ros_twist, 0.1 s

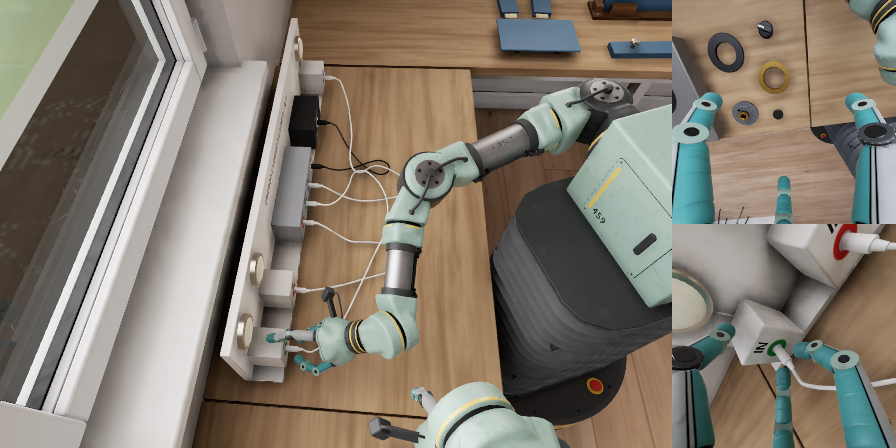R 722 -25 771, 72 -29 -63, -58 23 -78, 58, tips 0 -68 147, 18 10 146, -19 10 147. L 561 244 991, 0 0 -100, 0 -100 0, 142, tips 0 82 147, 71 -41 147, -71 -41 147. Base. Camera 684 254 1690, -11 -50 -86, -96 29 -4

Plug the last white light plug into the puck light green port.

right_twist: {linear: {x: -0.005, y: 0.003, z: 0.026}, angular: {x: 0.00, y: 0.00, z: 0.00}}
right_gripper: {position: 0.057}
right_thumb: {thumb_x: 0.000, thumb_y: 0.000, thumb_z: 0.000}
right_index: {index_x: 0.000, index_y: 0.000, index_z: 0.000}
right_middle: {middle_x: 0.000, middle_y: 0.000, middle_z: 0.000}
left_twist: {linear: {x: 0.000, y: 0.000, z: 0.000}, angular: {x: 0.00, y: 0.00, z: 0.00}}
left_gripper: {position: 0.142}
left_thumb: {thumb_x: 0.000, thumb_y: 0.000, thumb_z: 0.000}
left_index: {index_x: 0.000, index_y: 0.000, index_z: 0.000}
left_middle: {middle_x: 0.000, middle_y: 0.000, middle_z: 0.000}
cmd_vel: {linear: {x: 0.000, y: 0.000}, angular: {z: 0.00}}
